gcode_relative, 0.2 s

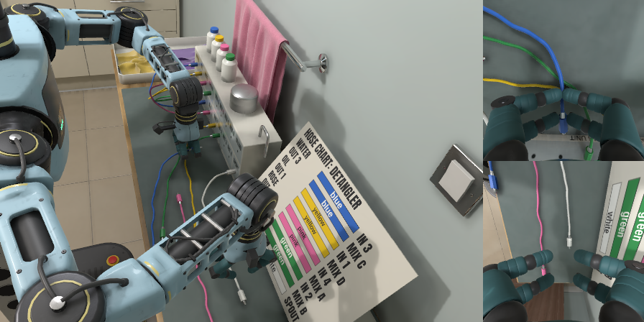R 417 -384 910, 0 0 -100, 100 0 0, 24, tips 19 -20 109, 19 20 109, -19 20 109, -19 -20 109. L 416 56 827, 0 1 -100, -2 100 1, 0, tips 19 5 110, 19 -9 110, -19 -13 109, -19 12 109. Base. Camera 224 -723 1590, 31 65 -69, 93 -34 10

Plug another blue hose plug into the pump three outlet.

T2 G91 G1 X12.5 Y0.4 Z-1.8 A-0.1 B-0.1 C-2.5 S0.0
